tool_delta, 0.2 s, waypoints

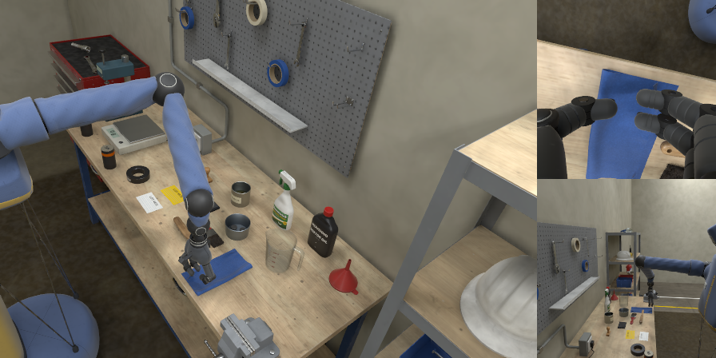R -131 1237 989, 0 100 0, -74 0 68, 20, tips 0 -22 158, 15 20 160, -15 21 160. Camera 1298, 6 61 79, 99 -10 0

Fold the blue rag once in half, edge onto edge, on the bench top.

R502509505500500504507t500496500i500504500m500504500
